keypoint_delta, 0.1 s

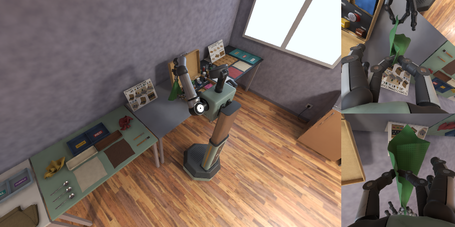R 131 1316 1455, -86 28 43, -44 1 -90, 0, tips 0 -12 143, 23 77 145, 0 4 144, -23 77 145. L 56 1126 1469, 0 100 -1, -32 -1 -95, 0, tips 0 7 144, 23 -77 145, 0 -6 148, -23 -78 145. Base. Camera 1618, -1 76 65, 100 1 0

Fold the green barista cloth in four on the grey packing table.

R507496500496508488498508487t500517491i500500501m500477486r500501500 L497504500499500502505500499t500479489i500500500m500536476r500500500 B500500500
